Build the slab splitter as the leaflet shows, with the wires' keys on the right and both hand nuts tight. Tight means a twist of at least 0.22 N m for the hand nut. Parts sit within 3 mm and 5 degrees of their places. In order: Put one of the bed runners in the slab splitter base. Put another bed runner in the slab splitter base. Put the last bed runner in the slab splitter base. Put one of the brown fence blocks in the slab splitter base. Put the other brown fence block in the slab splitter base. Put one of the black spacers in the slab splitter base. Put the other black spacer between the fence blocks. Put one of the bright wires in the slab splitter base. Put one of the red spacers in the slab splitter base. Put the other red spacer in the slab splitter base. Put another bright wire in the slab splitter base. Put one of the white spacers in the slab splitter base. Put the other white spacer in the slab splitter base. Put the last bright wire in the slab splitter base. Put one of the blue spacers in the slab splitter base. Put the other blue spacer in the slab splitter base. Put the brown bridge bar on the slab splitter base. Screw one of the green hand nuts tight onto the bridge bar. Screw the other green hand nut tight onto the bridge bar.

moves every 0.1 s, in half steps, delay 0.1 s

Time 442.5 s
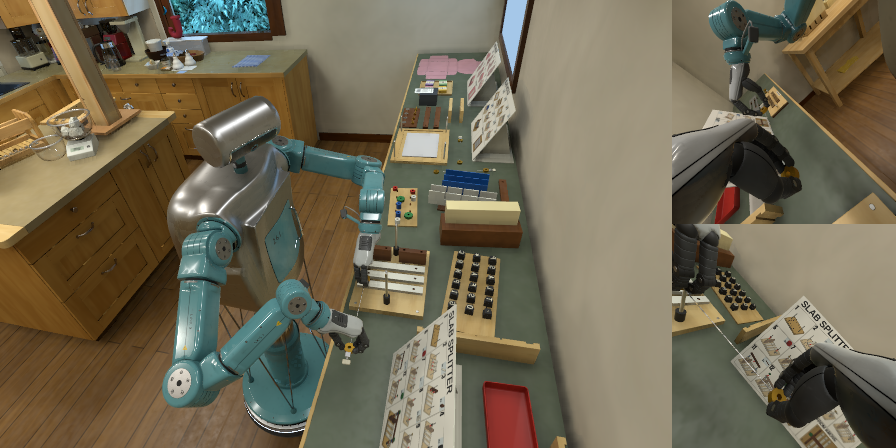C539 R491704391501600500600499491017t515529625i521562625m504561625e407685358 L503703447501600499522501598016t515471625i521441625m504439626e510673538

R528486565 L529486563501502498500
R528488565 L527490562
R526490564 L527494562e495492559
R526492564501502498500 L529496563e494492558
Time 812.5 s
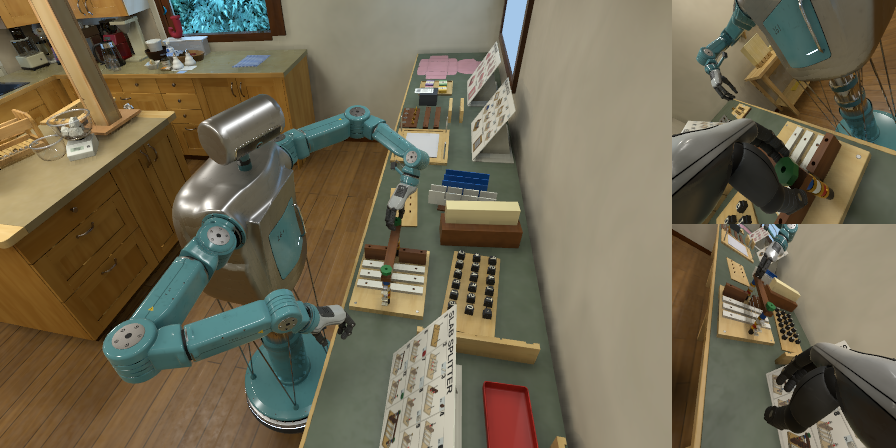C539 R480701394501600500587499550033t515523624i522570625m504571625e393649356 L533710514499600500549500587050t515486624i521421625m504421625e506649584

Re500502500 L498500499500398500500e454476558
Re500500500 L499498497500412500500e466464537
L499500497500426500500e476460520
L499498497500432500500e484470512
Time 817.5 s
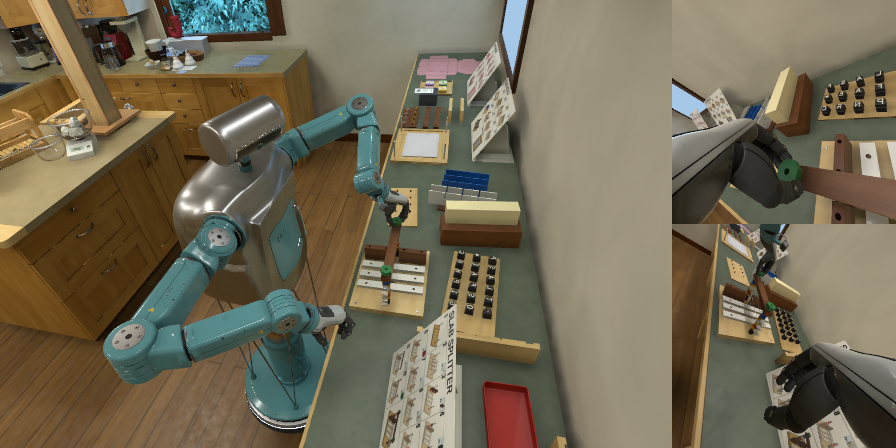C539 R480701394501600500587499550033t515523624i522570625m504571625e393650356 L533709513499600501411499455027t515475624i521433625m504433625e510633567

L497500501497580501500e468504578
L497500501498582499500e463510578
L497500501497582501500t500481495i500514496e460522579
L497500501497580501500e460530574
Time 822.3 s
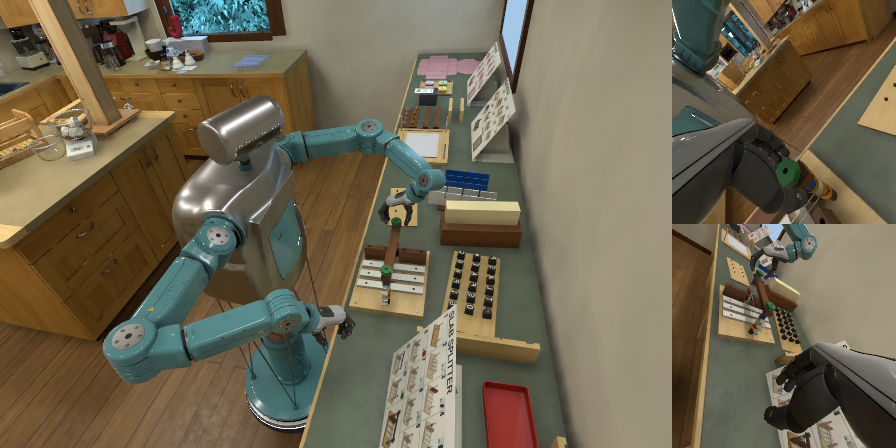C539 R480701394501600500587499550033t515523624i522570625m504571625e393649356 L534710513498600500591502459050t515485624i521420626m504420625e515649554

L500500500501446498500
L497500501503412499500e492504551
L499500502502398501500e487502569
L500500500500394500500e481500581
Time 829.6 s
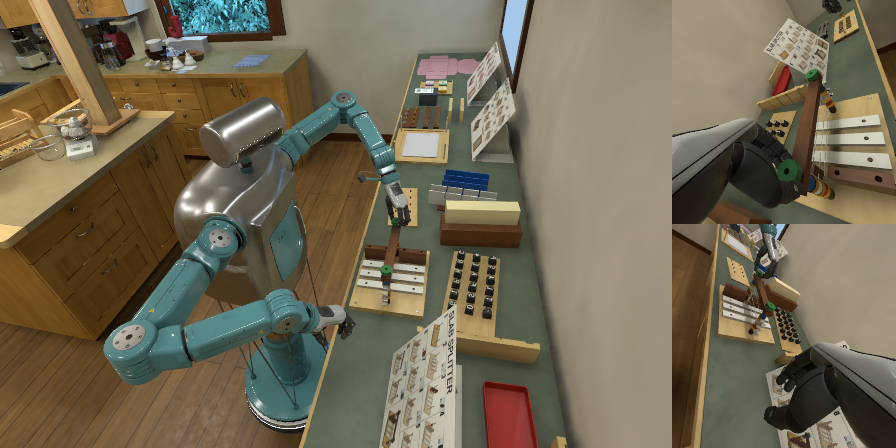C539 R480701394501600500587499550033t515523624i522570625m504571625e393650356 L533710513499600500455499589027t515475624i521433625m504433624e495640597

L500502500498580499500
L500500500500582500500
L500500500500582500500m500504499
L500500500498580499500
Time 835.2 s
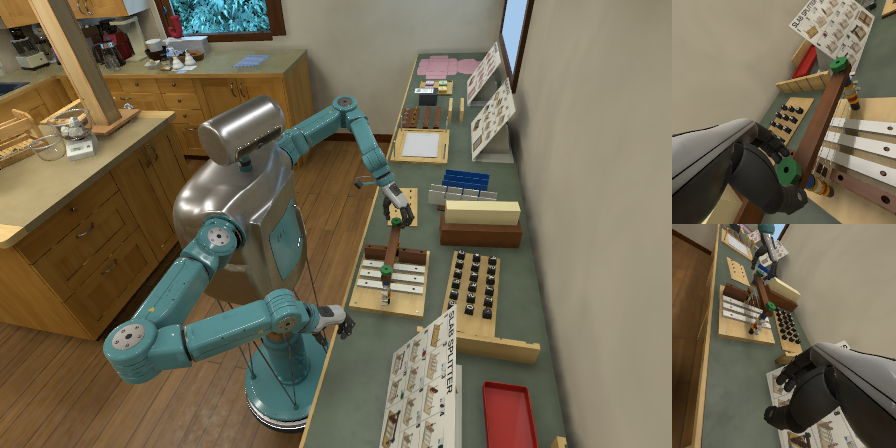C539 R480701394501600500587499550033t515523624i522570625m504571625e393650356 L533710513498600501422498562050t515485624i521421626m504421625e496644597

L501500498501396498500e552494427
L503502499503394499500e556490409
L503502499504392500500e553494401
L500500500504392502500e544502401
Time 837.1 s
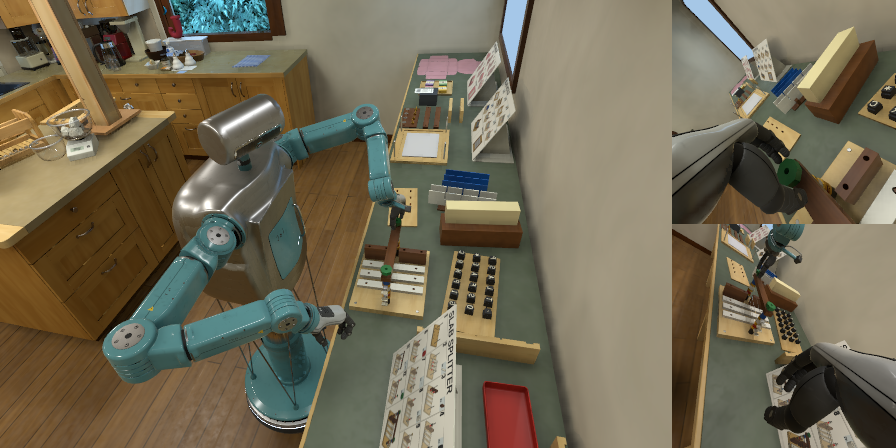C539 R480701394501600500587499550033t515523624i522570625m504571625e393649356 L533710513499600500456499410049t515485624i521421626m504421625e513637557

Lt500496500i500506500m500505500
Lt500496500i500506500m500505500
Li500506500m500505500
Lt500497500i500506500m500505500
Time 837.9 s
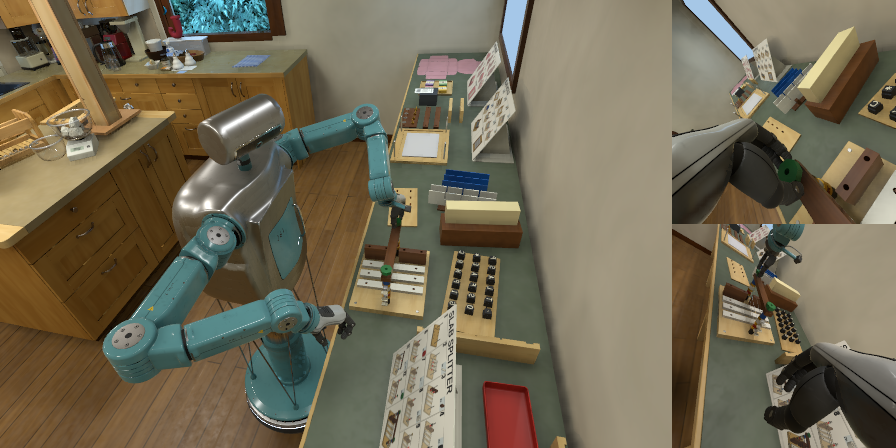C539 R480701394501600500587499550033t515523624i522570625m504571625e393649356 L533710513499600500456499410031t516477624i521430626m504431626e513637557

Lt501488497i500513497m501505498
Lt501488497
Lt501486497i500513497m500506498
Lt501484496i499513496m500506498
Lt501483496i499515496m500507498
Lt501483495
L501500498500504500500
L499500497499532502500
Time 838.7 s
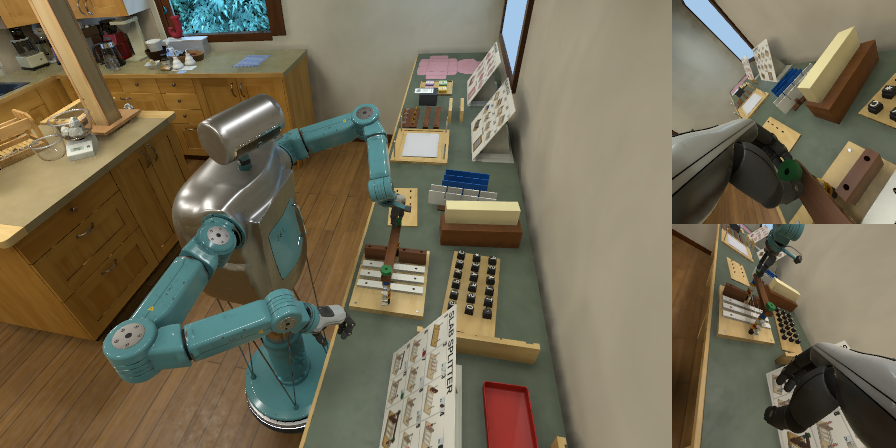C539 R480701394501600500587499550033t515523624i522570625m504571625e393649356 L533710513499600500456499410027t515475624i521433626m504433625e513637557

L499500497499562502500
L498500499498578499500
L498500499498580499500e483486558
L498500499497580501500e478488565
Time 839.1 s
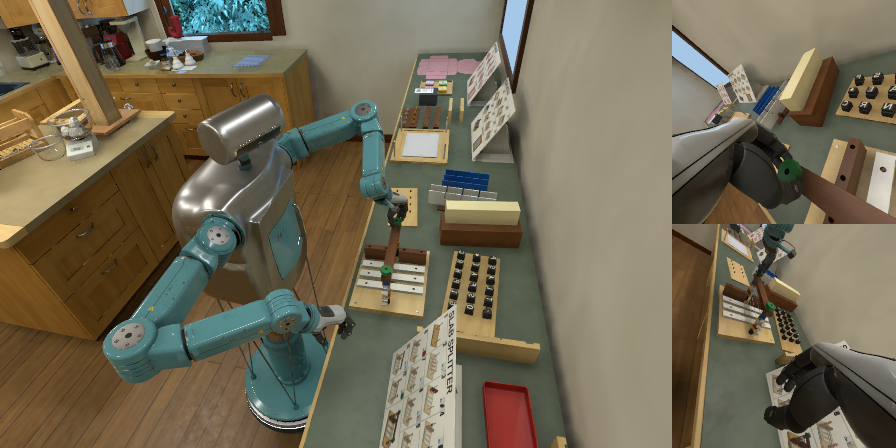C539 R480701394501600500587499550033t515523624i522570625m504571625e393649356 L533710513498600500427499432027t515475624i521433626m504433625e512636563

L498500499497580501500e473494569
L498500499498580499500e471502570
L498500499498578499500e467506573
L497502501499578502500t502485496i499512496m501505498e463510573
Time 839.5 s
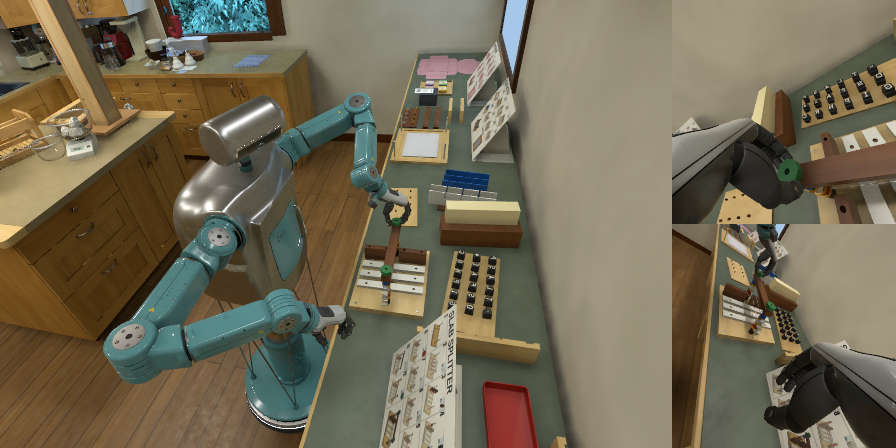C539 R480701394501600500587499550033t515523624i522570625m504571625e393650356 L533710513499600500401499484027t515475624i521433626m504433625e507635577

L497502501499580502500t502483496i499513496e461512568
L497502501497580501500t502485496i500512496e460524565
L497500501497578501500t502483496i500513496e465524554
L496502500499578502500i500514496
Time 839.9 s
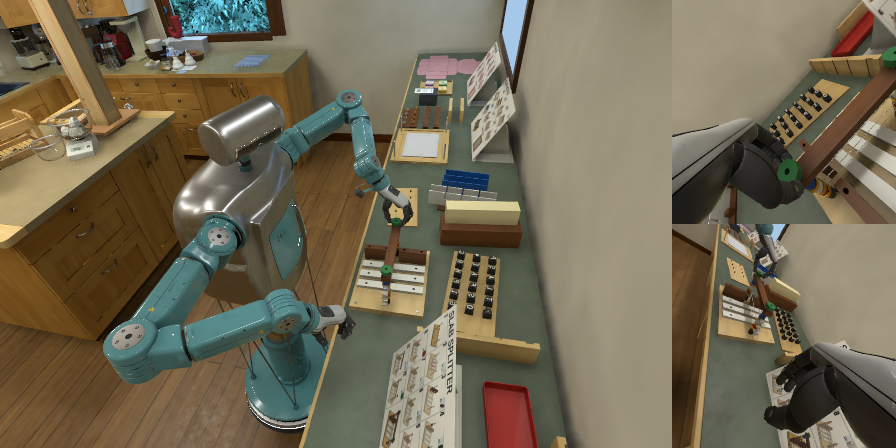C539 R480701394501600500587499550033t515523624i522570625m504571625e393650356 L533710513499600500409499541027t516475624i521433625m504433625e499637592

L496502500499576502500m500506498
L497502503499572502500
L499500502497568501500e497516507
L499500502497568501500e505540504
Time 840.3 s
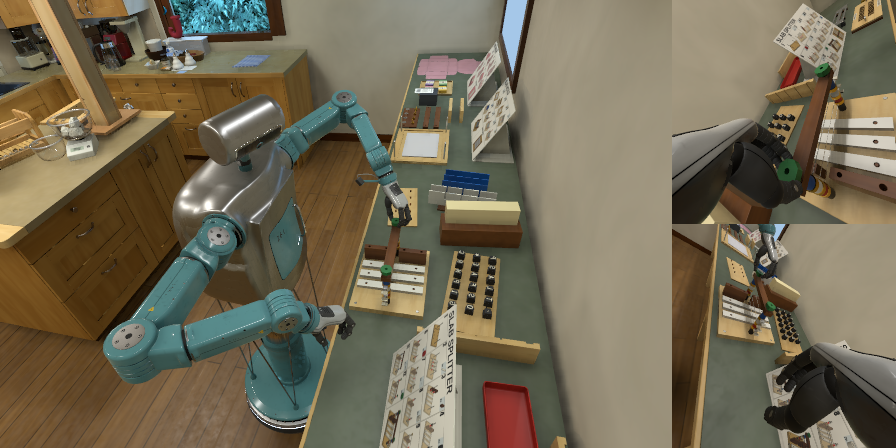C539 R480701394501600500587499550033t515523624i522570625m504571625e393649356 L533710513499600501445499583027t515475624i522432625m504433625e495639597

Re501506498 L499502502499572502500e513542495
L499502502500576500500
L499502502500578500500
L499502502498580499500
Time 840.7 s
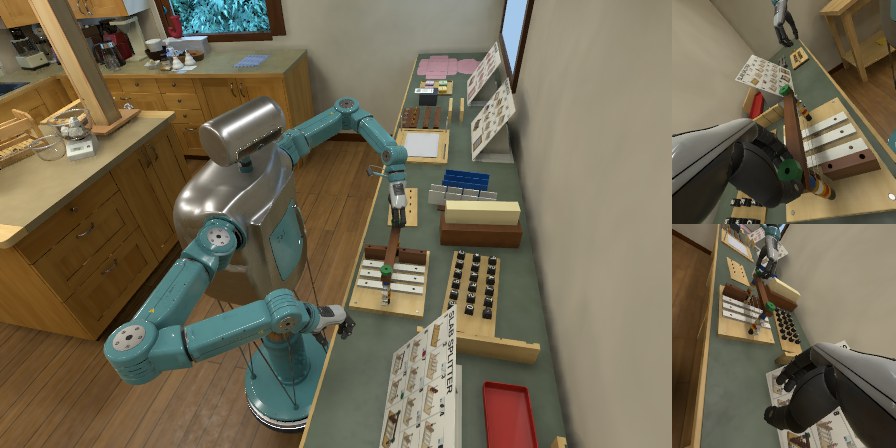C539 R480701394501600500587499550033t515523624i522570625m504571625e393650356 L533710513499600500493500600027t516475624i522432625m504433625e497646596

L499502502498582499500
L499502502500580500500e539508441
L501504503500580500500e537504436
L501504503500580500500e535506432
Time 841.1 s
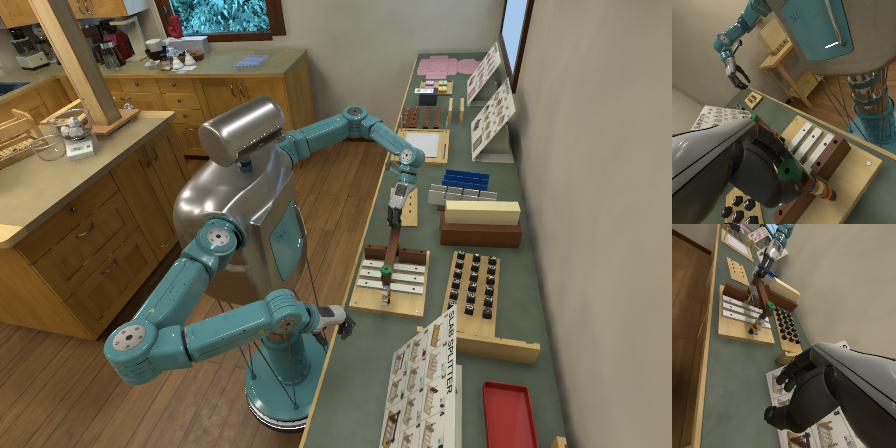C539 R480701394501600500587499550033t515523624i522570625m504571625e393650356 L533710513499600499550501587026t516475624i522432625m504433625e505650586

L501504503500580500500e534506430
L502504501500580500500e527504431
L502504501500580500500e522498431
L501504503499580497500e519492434
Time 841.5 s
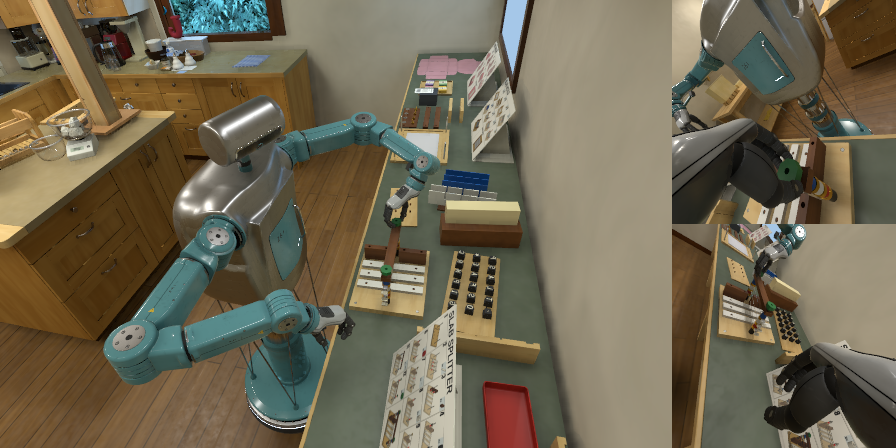C539 R480701394500600500586500550033t515523624i522570625m504571625e393650356 L533710513498600499589502545026t516475624i522432625m504433625e511651572

L502504501499580497500e514492438
L502504501501580498500e512494444
L502504501501580498500e509496451
L502502501501564498500e505496465
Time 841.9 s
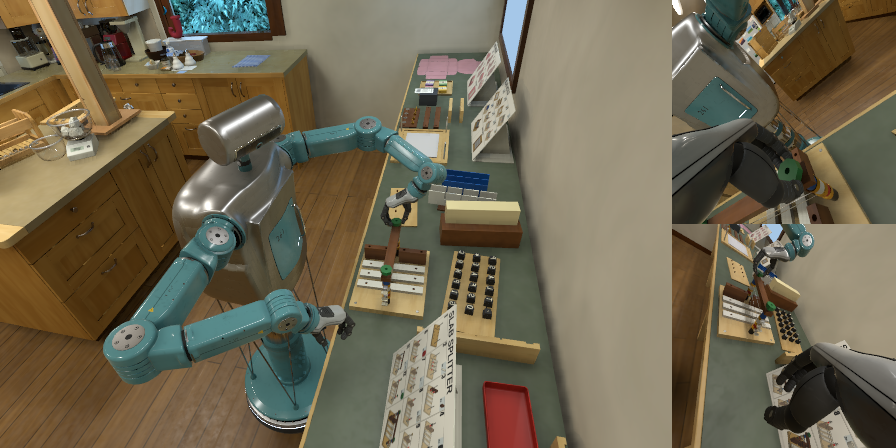C539 R480701394501600500587499550033t515523624i522570625m504571625e393650356 L533710513498600499599502488026t516475624i522433625m504434625e515649559

L502502501501534498500
hold
Lt502485496i498513496m500504498
Lt502483495i498514496m501505498
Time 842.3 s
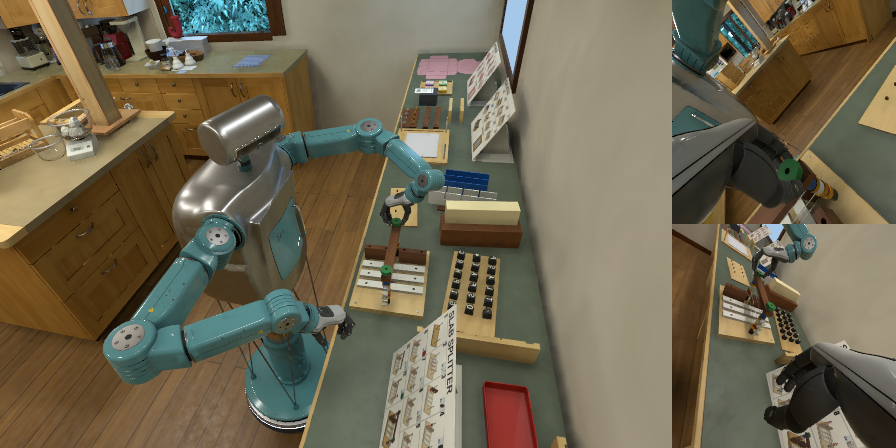C539 R480701394501600500587499550033t515523624i522570625m504571625e393650356 L533710513498600499591501459026t516475624i522433625m504434625e515649554

L502504501500500500500
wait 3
L502502501
Lt501490498i500509498m500503499
Lt500498500i500501500m500501500
Lt500501500i500499500m500499500
Lt500501500i500499500m500498500
Lt500502500i500498500m500498500
L502502501t500502500i500498500m500497500
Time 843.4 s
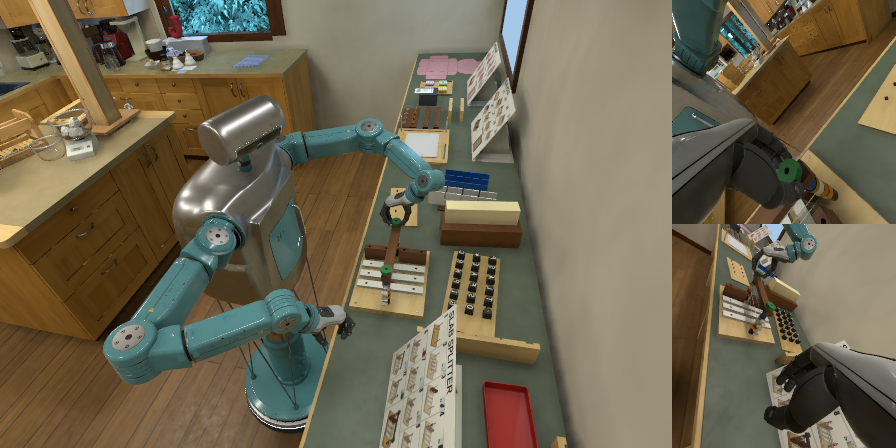C539 R480701394501600500587499550033t515523624i522570625m504571625e393650356 L533710513498600500591502459030t516477624i521430626m504432625e515649554

Lt500508500i500492500m500491500
Lt500508500i500491500m500488500
Lm500491500
Lm500497500
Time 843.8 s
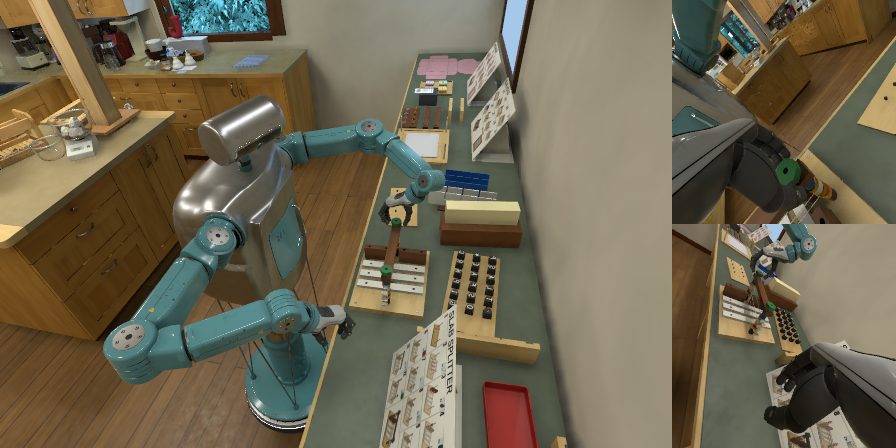C539 R480701394501600500587499550033t515523624i522570625m504571625e393650356 L534710513498600500591502459046t516484624i521422626m504422625e515649554

hold
Lt499501500
L500500500500484500500
L500500500500444500500
L499500502502410501500e492504551
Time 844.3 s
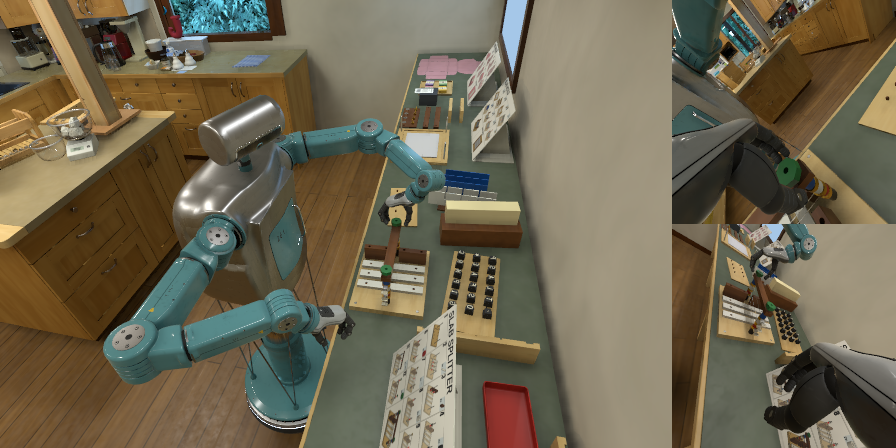C539 R480701394501600500587499550033t515523624i522570625m504571625e393650356 L534710513498600499593502463050t515486624i521421626m504421625e515649555

L499500502502396501500e487500569
L498500499502394501500e479498581
L498500499500394500500e473498589
L500498500500394500500e466496592
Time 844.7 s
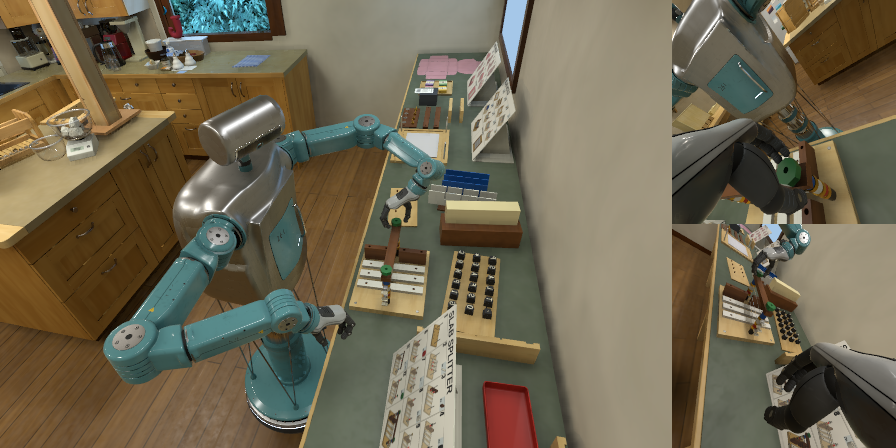C539 R480701394501600500587499550033t515523624i522570625m504571625e393650356 L533710513498600500595501532050t515486624i521421626m504421625e513650568

L500498500500394500500e457494591
L500498500500394500500e454488584
L500498500500394500500e451482576
L500500500500400500500e454480563
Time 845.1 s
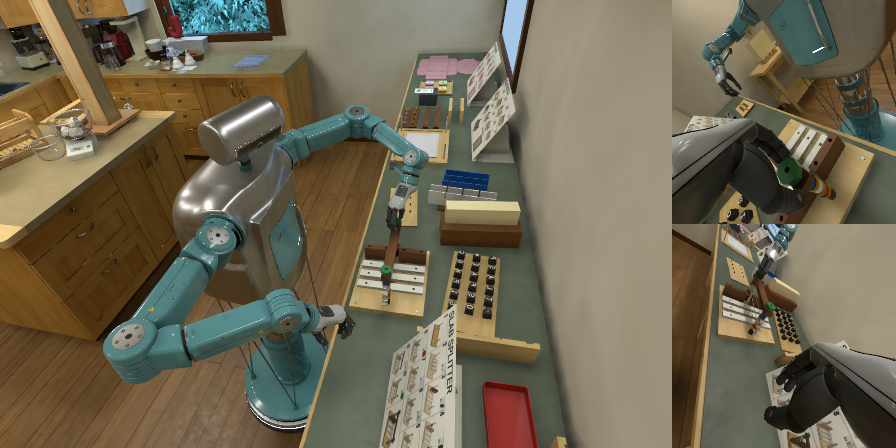C539 R480701394501600500587499550033t515523624i522570625m504571625e393650356 L534710513499600500545500589050t515486624i521421626m504421625e504648586

L501496498501412498500e463468543
Re499496502 L498502499500422500500e473464525
L499498497500428500500
L498502499500432500500e486482511
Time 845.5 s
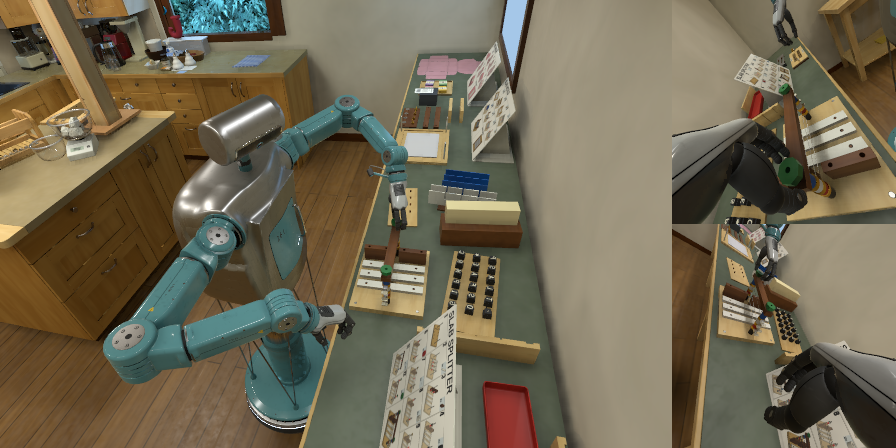C539 R480701394501600500587499550033t515523624i522570625m504571625e393649356 L534710513499600501480499598050t515486624i521421626m504421625e497642596

L498498499500434500500e492512512
L500500500500430500500e500534509
L502498501500420500500e511528494
Re501508498 L503500499500412500500e525514474
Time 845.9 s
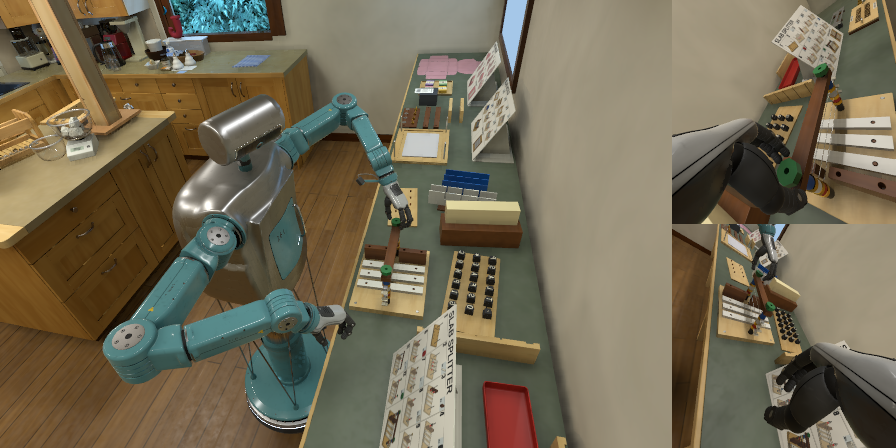C539 R480701394501600500587499550033t515523624i522570625m504571625e393649356 L533710513498600501435498576050t515486624i521421626m504421625e495642598

Re501502498 L503498497501402498500e539500452
L503500499503396499500e551494429
L503500499503394499500e556494413
Re500496500 L503500499503394499500e551496405
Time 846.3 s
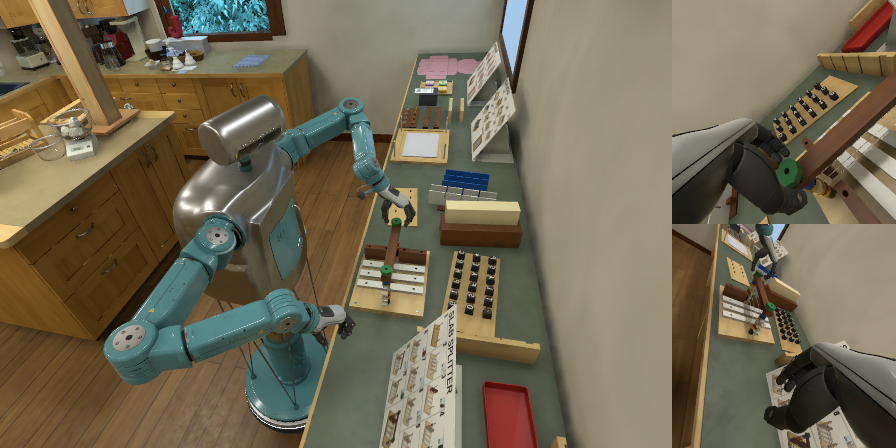C539 R480701394501600500587499550033t515523624i522570625m504571625e393650356 L533710513498600500402498517050t515486624i521421626m504421625e502644589

L502500501504394502500e544500406
L499500502504394502500e536502404
L497504501504394502500e526482407
Re500500500 L498502499504398502500e515454408
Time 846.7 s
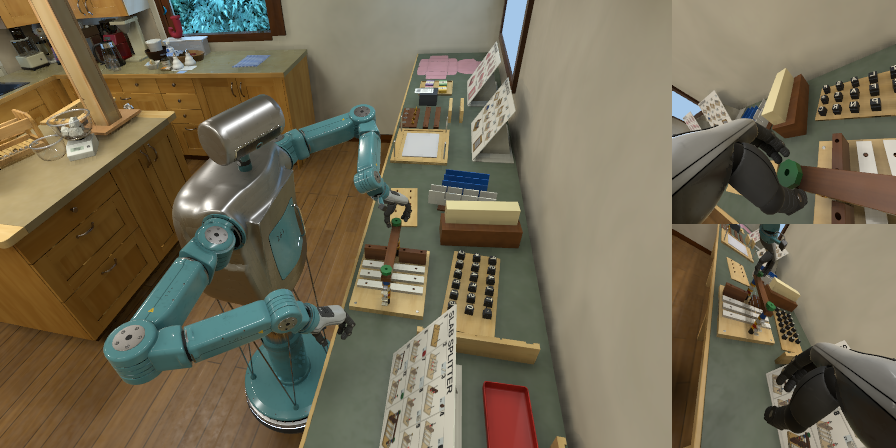C539 R480701394501600500587500550033t515523624i522570625m504571625e393650356 L534710513498600499418498443050t515486624i521421626m504421625e511644570

L500498500503432499500e505460439
Le500482476
L500498500502496501500
L500500500
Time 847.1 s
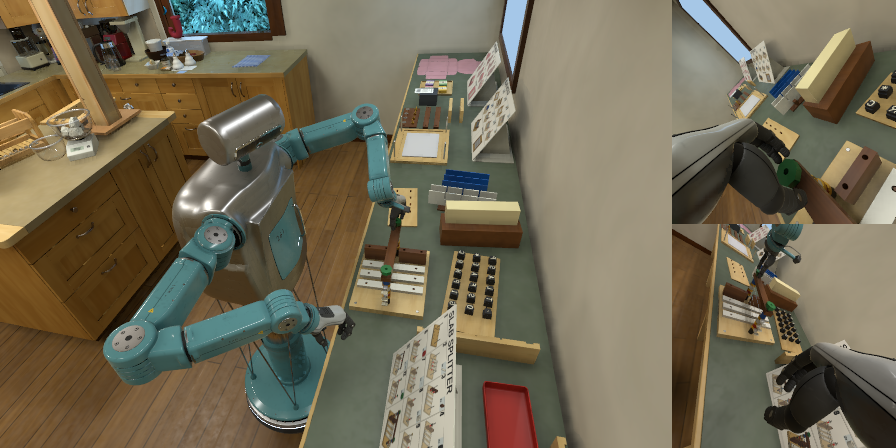C539 R480701394501600500587499550033t515523624i522570625m504571625e393650356 L534710513499600500454499411050t515486624i521421626m504421625e513637557

hold
hold
hold
hold
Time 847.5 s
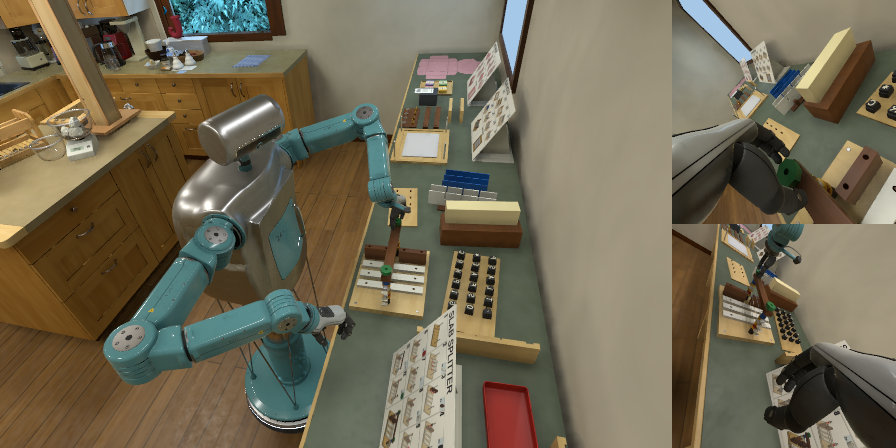C539 R480701394501600500587499550033t515523624i522570625m504571625e393650356 L534710513498600501454500411050t515486624i521421626m504421625e513637557

hold
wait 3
L498500499498494499500t500495500i500505499m500504500
L499498497499488497500m500505500
Lt500495500i500505500m500505500
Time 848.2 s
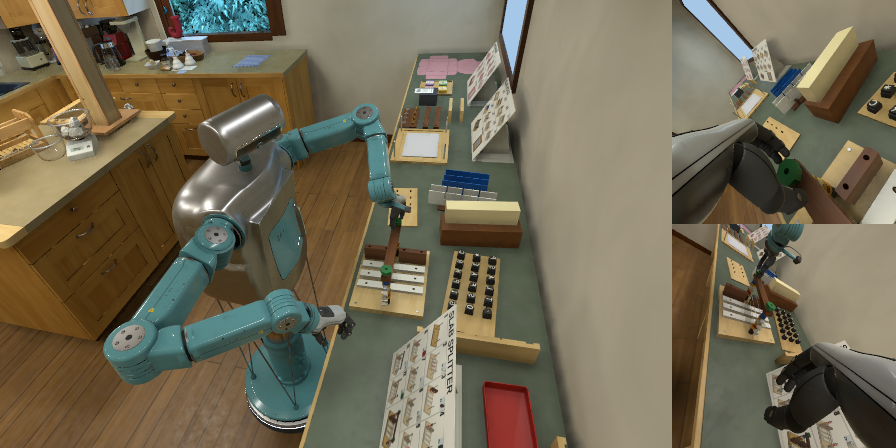C539 R480701394501600500587499550033t515523624i522570625m504571625e393650356 L533710513499600500457499410046t515484624i521423625m504423625e513637557

Lt500496500i500504500m500505500
Lt500496500i500504500m500505500
Li500505500m500505500
Lt500496500m500505500
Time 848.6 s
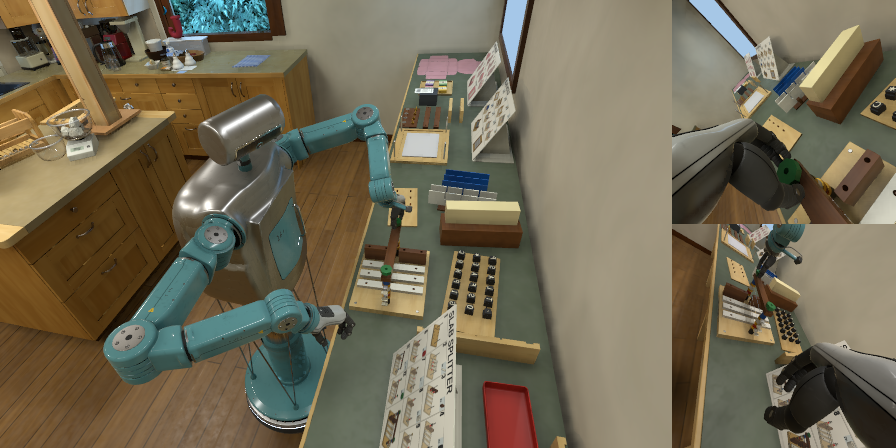C539 R480701394501600500587499550033t515523624i522570625m504571625e393650356 L533710513499600500459500409035t515479624i521428625m504429625e513637556

Li500504500m500505500
Lt500496500i500499500m500499500
Lt500501500i500501500m500501500
Lt500494499i500505499m500503499
Lt501487497i500510498m500507498
Lt502481495i500513497m500508498
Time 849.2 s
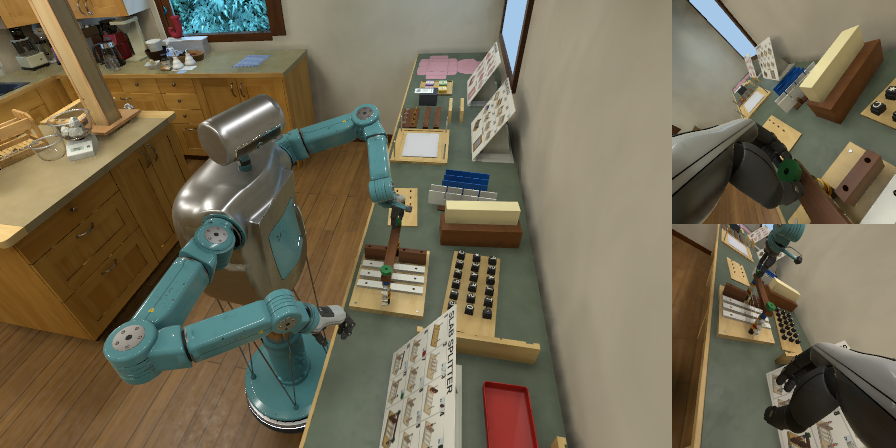C539 R480701394501600500587499550033t515523624i522570625m504571625e393650356 L533710513499600500459500409029t515476624i521431625m504431626e513637556

Lt501485496i499510497m501506498
Lt501487497i499509498
Lt501488497
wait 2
L498500499500532500500
L499498497498564499500
L498500499498578499500
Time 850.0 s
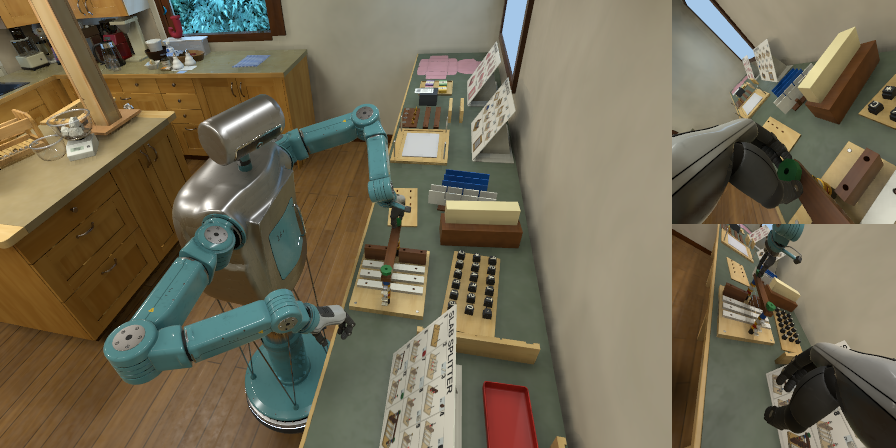C539 R480701394501600500587499550033t515523624i522570625m504571625e393650356 L533710513499600500451500413028t515475624i521432625m504432625e513637557

L498500499500580500500t501486496i500511497m500506498e484484556
L498500499500580500500t501484496i500512497m500507498e479486561
L500500500500580500500t501482495i500513496e476494568
L500498500500580500500e472500573
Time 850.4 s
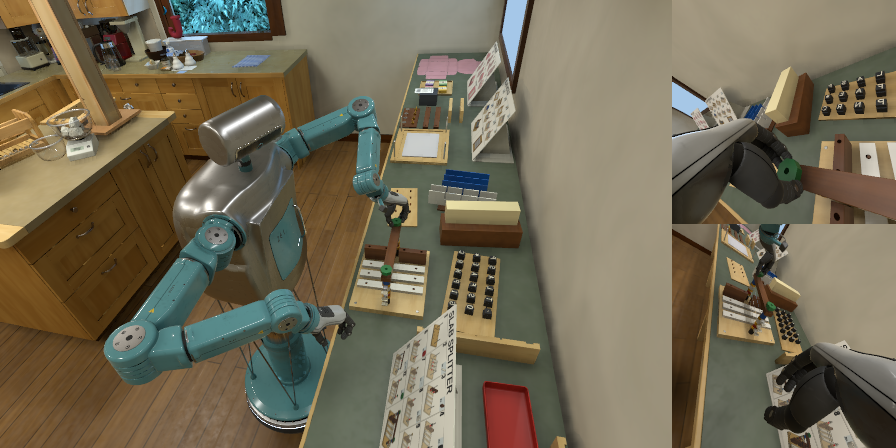C539 R480701394501600500587499550033t515523624i522570625m504571625e393651356 L533710513500600500411500454027t515474624i521432625m504432625e510634569

L498500499500574500500e471504570
L498500499498546499500t501484496i499511497e479504547
Lt501486497i499510498m500505499
L500498500499502502500t501488497i499509498
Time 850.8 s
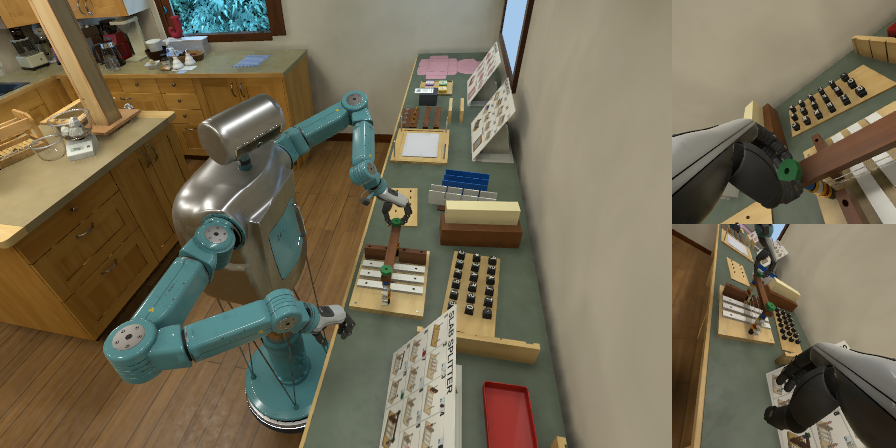C539 R480701394501600500587499550033t515523624i522570625m504571625e393650356 L533710513500600500400500501027t515475624i522432625m504433625e505635582

Lt501487497
L500500500500500500500t501488497m501505498
hold
hold
